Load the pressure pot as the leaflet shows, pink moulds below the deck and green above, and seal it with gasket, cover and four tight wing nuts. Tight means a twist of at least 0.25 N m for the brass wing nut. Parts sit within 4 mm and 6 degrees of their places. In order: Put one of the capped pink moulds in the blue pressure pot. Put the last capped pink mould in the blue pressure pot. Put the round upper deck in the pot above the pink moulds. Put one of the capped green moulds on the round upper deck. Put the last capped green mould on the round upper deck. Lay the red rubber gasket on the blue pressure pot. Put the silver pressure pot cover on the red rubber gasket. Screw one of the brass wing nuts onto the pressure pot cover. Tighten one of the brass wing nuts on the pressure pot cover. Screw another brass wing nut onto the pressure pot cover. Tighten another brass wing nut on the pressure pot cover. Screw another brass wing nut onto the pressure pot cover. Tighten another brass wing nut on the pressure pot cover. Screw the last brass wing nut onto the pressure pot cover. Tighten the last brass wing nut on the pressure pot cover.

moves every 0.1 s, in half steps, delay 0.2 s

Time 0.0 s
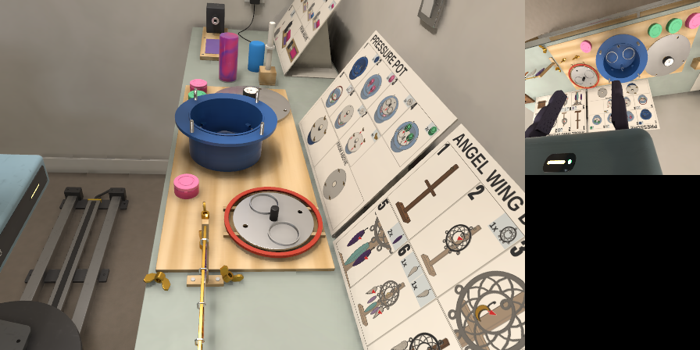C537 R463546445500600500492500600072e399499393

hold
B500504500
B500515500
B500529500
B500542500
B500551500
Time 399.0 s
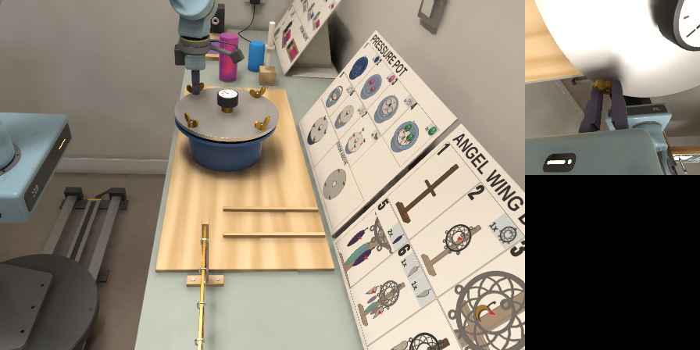C537 R472608466500600500514500401014e406508458

R500500500500500500516
hold
hold
hold
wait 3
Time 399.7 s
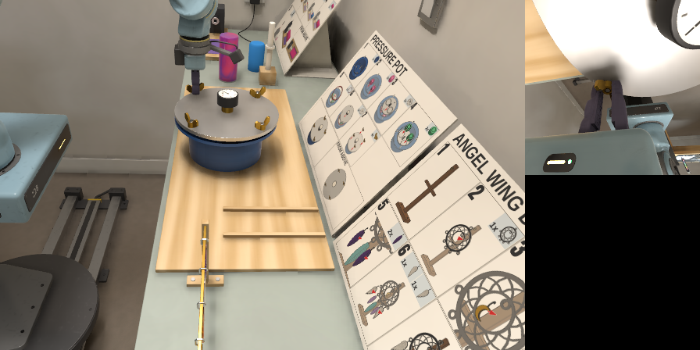C537 R472608466500600500512500401014e406508459

hold
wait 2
R498496498
R498492496
R498482496
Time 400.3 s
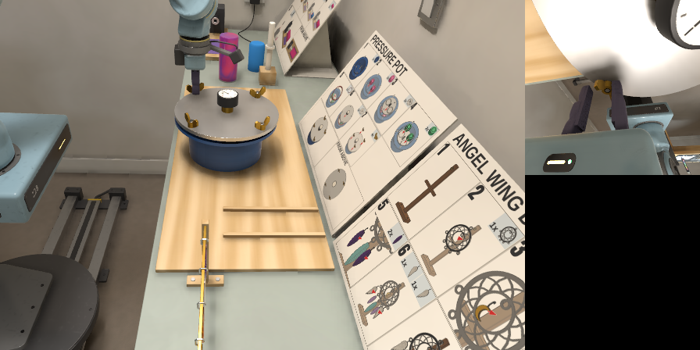C537 R472608466500600500512500401030e406508459

R500474498
R500474500
R500480502500492502500
R502490502500456502500
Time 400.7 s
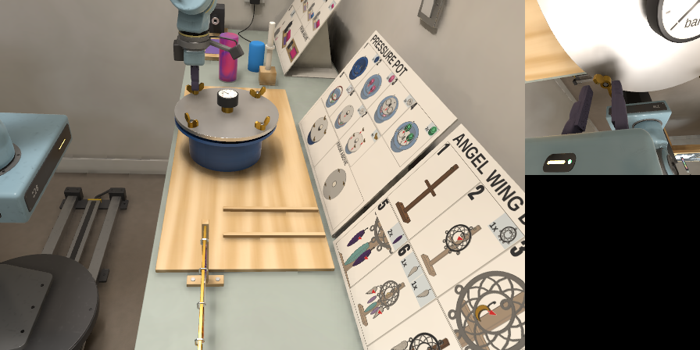C537 R472604465500600500512500401030e404507457

R502496500500418500500
R502500498500400498500
R500500498500396500500
R500500500500398500500
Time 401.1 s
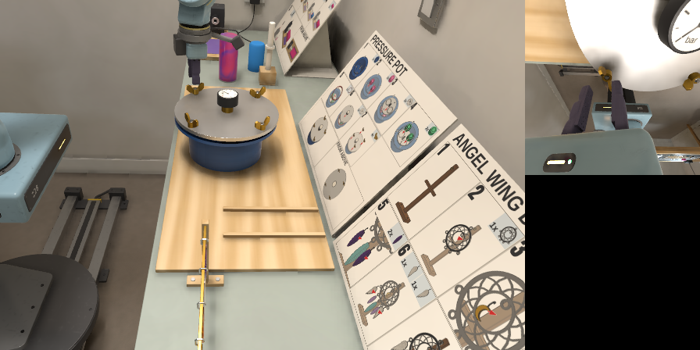C537 R472601465500600500542500409030e404506454

R500500500500398500500
R500500500500398500500
R502500500500398500500
R500500500500398500500
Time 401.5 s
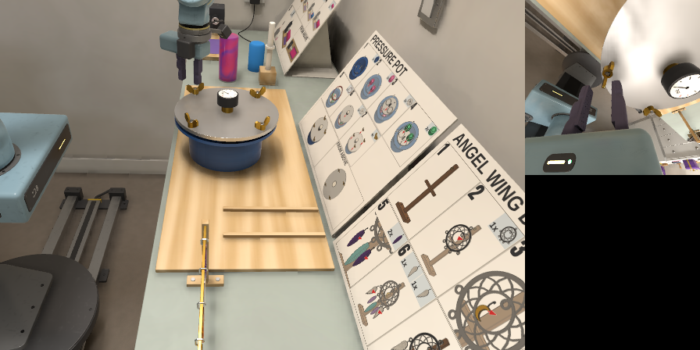C537 R472601465500600500594500466030e406505449

R500500500500398500500
R500500500498398500500
R500500500498398500500
R500500500500398500500
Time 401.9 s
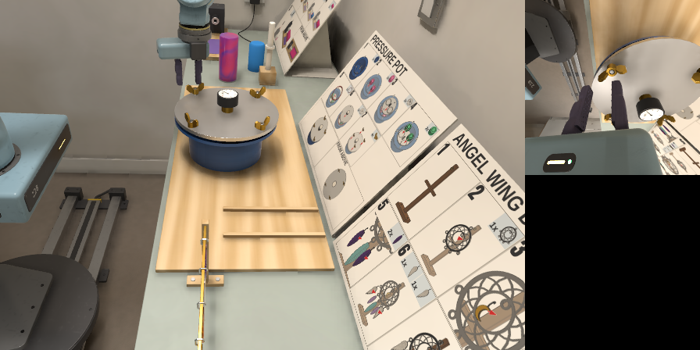C537 R472601465500600500595500533030e407505444

R500500500500398500500
R500500502500396500500
R500500502500398500500
R500500498500396500500
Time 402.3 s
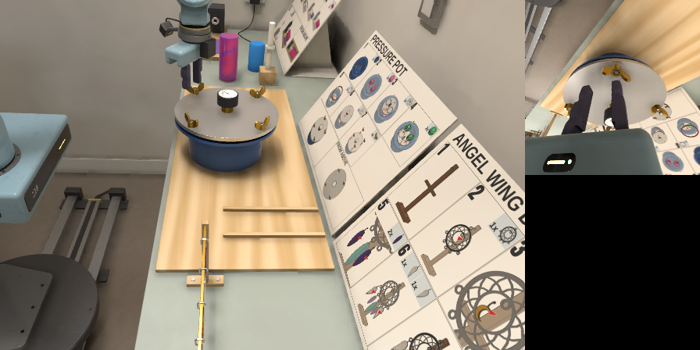C537 R472601465500600500545500589030e409505439

R500500498500396500500
R500500498500398500500
R500500500500398500500e511504471
R500500500500398500500
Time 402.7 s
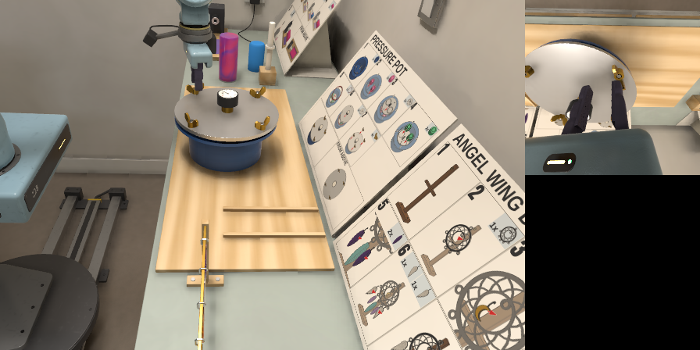C537 R472601465500600500469500595030e411505435

R500500498500398500500
R498500500500398500500
R498500500500396500500
R500500500500398500500
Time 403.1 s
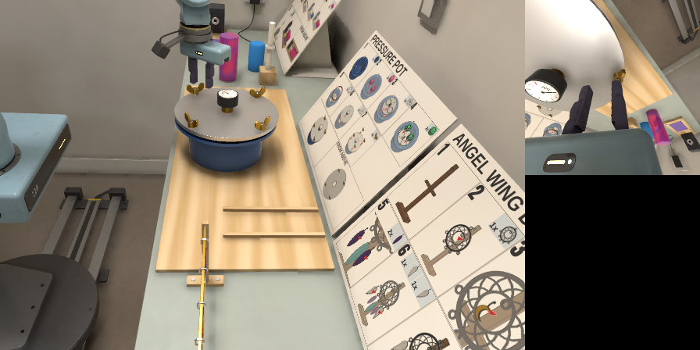C537 R472601465500600500407500537030e413506429

R500500500502398500500
R500500502502396500500
R500500500500396500500
R500500500500396500500
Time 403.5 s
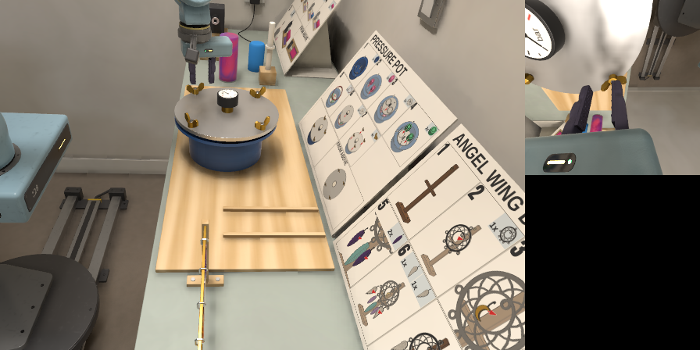C537 R472601465499600500408500462030e415508424

R500500498500396500500
R500502498500396500500
R500502500500406500500
R500504502500442500500
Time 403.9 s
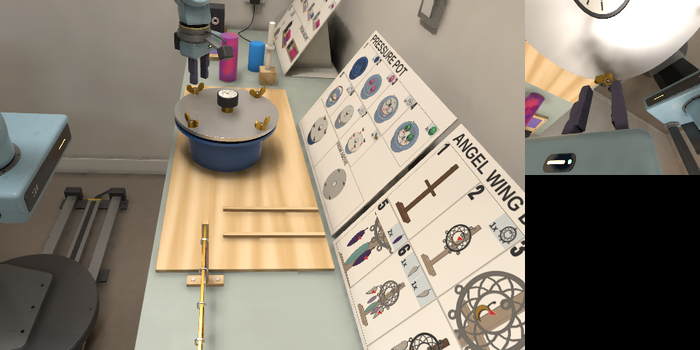C537 R472601465500600500462500407030e418510418

R500508502500480500500
R500516502
R498524500500500500500
R500524500
